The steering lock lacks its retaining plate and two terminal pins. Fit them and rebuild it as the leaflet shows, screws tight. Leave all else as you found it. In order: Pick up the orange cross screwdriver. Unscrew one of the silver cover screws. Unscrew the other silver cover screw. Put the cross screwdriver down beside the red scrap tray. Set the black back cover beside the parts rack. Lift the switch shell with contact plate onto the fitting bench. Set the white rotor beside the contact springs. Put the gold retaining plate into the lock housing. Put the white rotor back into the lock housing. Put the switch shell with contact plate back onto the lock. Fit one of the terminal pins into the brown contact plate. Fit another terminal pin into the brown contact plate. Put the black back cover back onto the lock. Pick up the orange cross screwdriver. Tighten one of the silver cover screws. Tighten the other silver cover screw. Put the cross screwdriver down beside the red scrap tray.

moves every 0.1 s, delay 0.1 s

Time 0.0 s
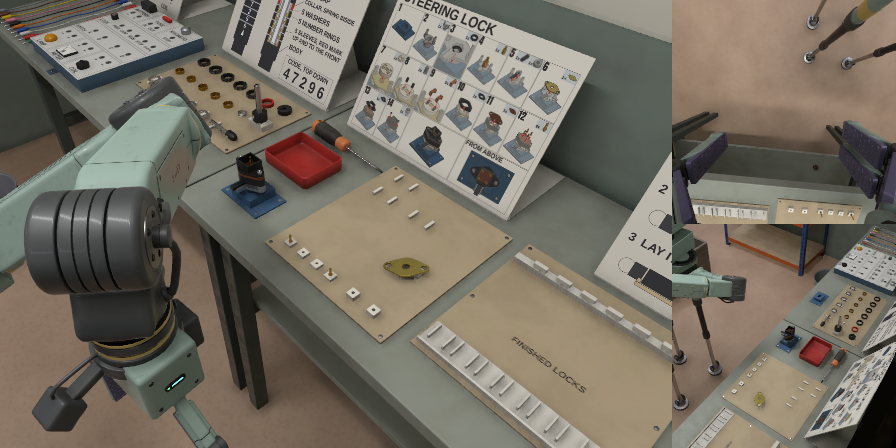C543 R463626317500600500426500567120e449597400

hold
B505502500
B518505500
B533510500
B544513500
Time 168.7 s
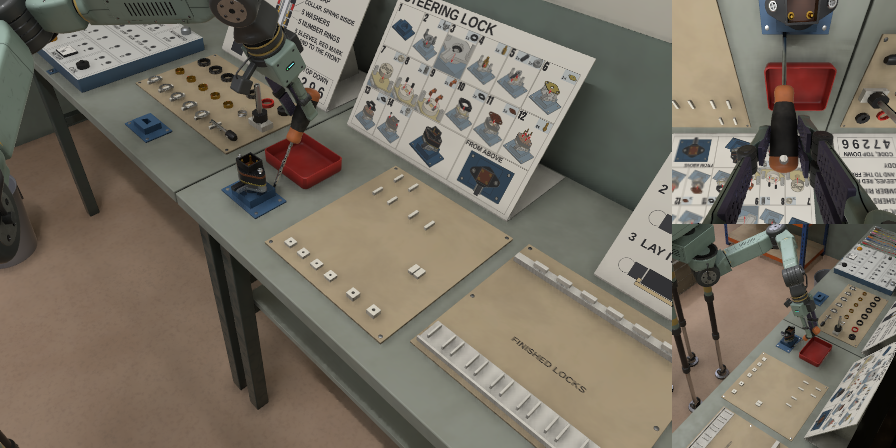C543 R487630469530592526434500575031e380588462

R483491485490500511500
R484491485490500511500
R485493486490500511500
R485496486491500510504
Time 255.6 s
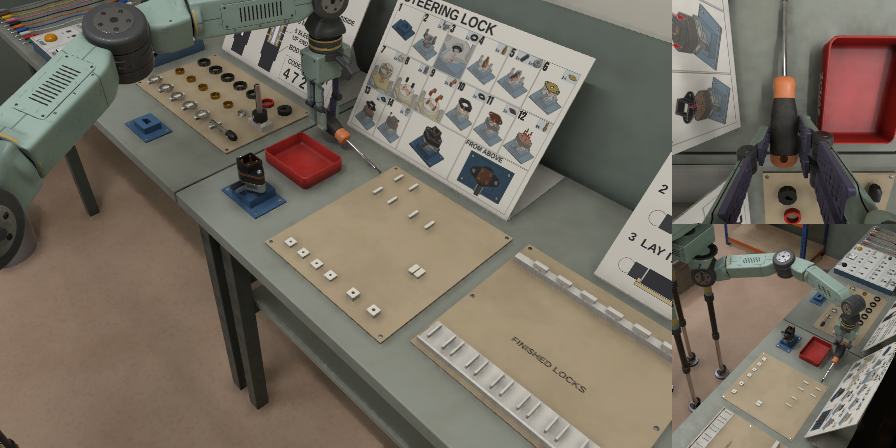C543 R498658503500600499425500434032e419598460

R499512502
R499508501
R500504500
R500503500
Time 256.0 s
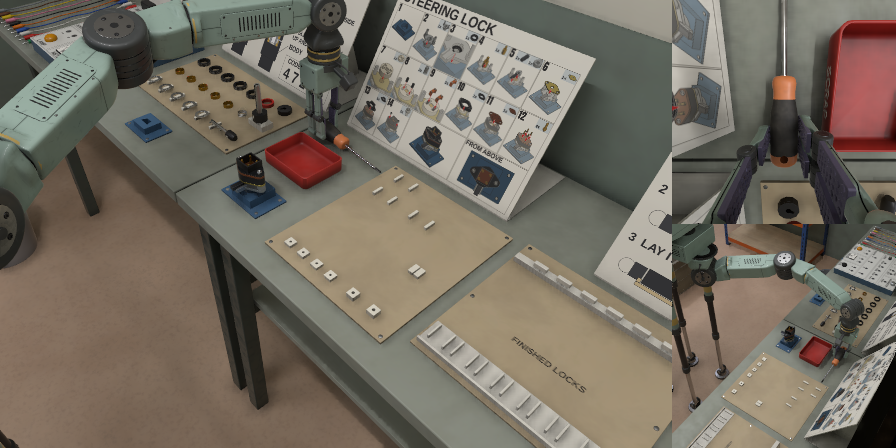C543 R498662504501600499425500434032e418601461

hold
hold
hold
R500500500500500501514
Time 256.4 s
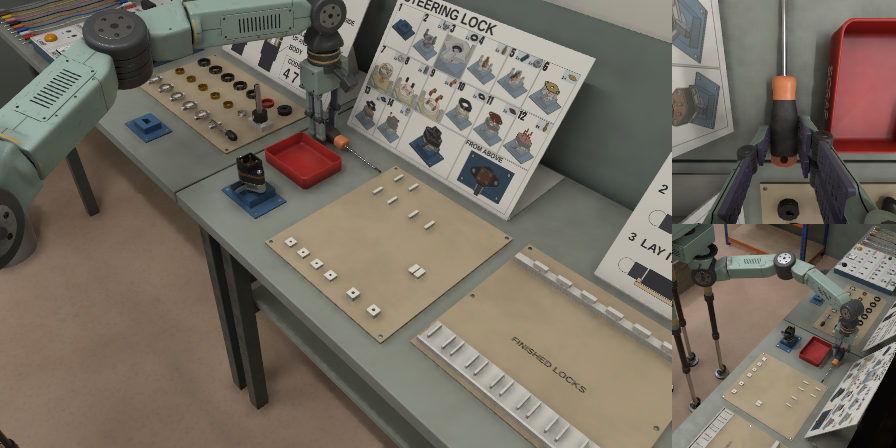C543 R498663504501600500425500434032e418601461

R500500500500500501506
hold
hold
R500499500
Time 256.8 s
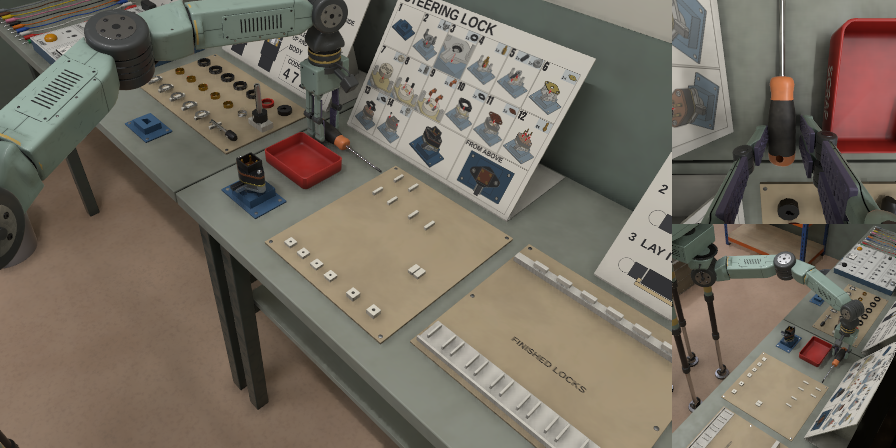C543 R498663504500600500425500434038e419601461

R500494500
R500487500
R500476500
R499466499500500500537
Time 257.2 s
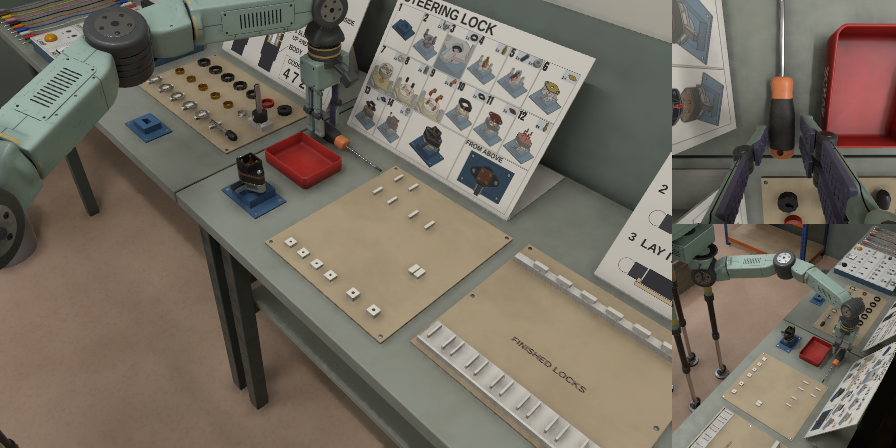C543 R498659504500600500425500434038e419600460

R493460493
R487457488
R482462485
R481469483500500500500
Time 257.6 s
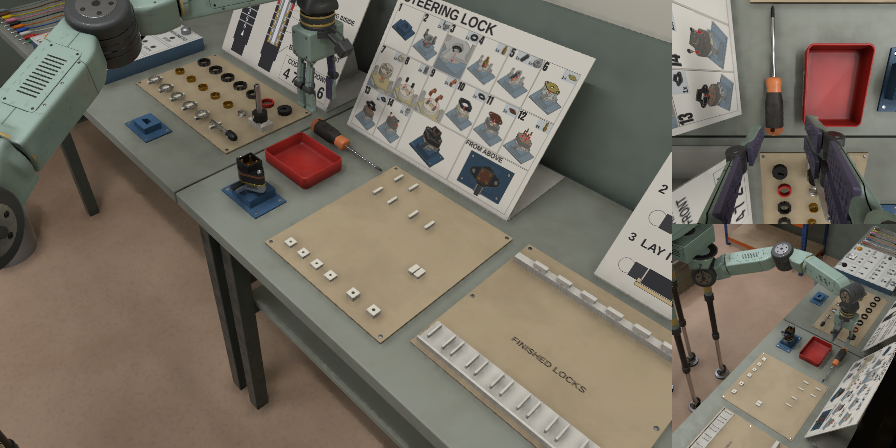C543 R494642500500600500425500434053e415591459

R485480487
R491488492
R497495496
hold
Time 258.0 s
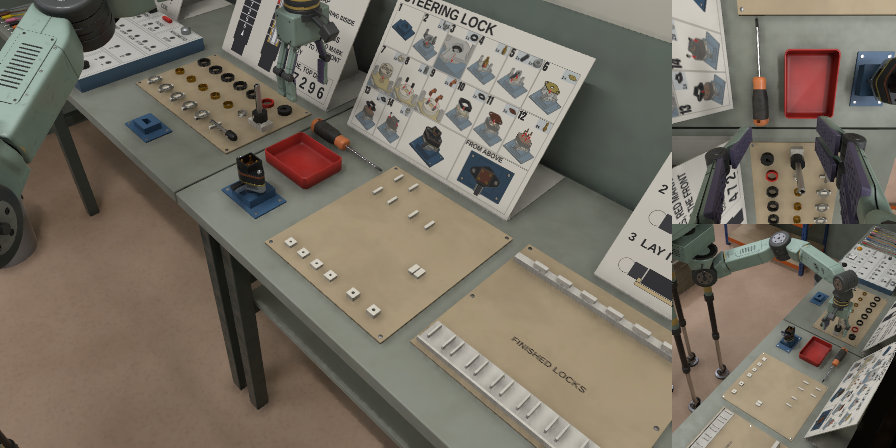C543 R489634496500600501425500434075e406584459

R500500500
hold
hold
hold
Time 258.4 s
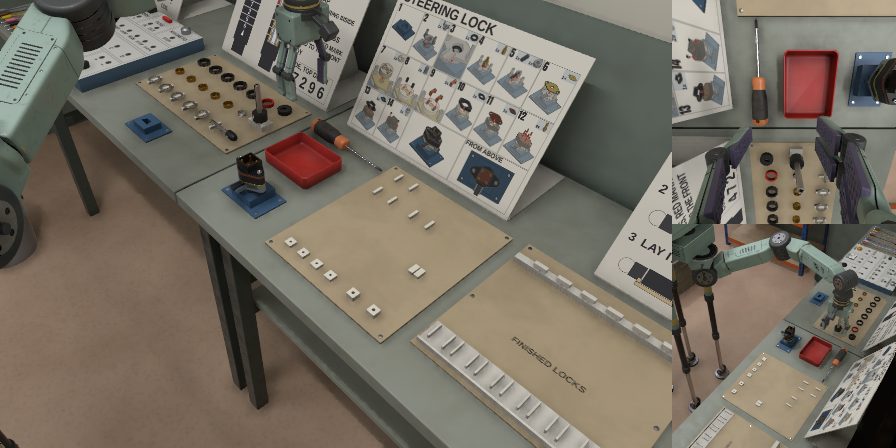C543 R488634495500600500425500434075e406584459

hold
hold
hold
